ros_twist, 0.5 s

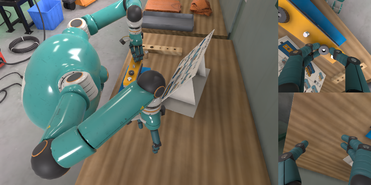R 286 -464 213, 0 -1 -100, -11 99 -1, 86, tips 0 -52 145, 12 51 147, -12 51 147. L 350 42 175, 0 0 -100, -27 96 0, 21, tips 0 20 145, 12 -19 147, -12 -19 147. Base. Camera 178 -807 784, 15 69 -71, 97 -23 -1

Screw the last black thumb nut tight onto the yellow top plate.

right_twist: {linear: {x: 0.000, y: 0.000, z: 0.000}, angular: {x: 0.00, y: 0.00, z: 0.00}}
right_gripper: {position: 0.087}
right_thumb: {thumb_x: 0.000, thumb_y: 0.000, thumb_z: 0.000}
right_index: {index_x: 0.000, index_y: 0.000, index_z: 0.000}
right_middle: {middle_x: 0.000, middle_y: 0.000, middle_z: 0.000}
left_twist: {linear: {x: -0.001, y: -0.001, z: 0.006}, angular: {x: 0.00, y: 0.02, z: 0.88}}
left_gripper: {position: 0.033}
left_thumb: {thumb_x: 0.000, thumb_y: 0.010, thumb_z: 0.000}
left_index: {index_x: 0.000, index_y: -0.012, index_z: 0.000}
left_middle: {middle_x: 0.000, middle_y: -0.014, middle_z: 0.000}
cmd_vel: {linear: {x: 0.000, y: 0.000}, angular: {z: 0.000}}
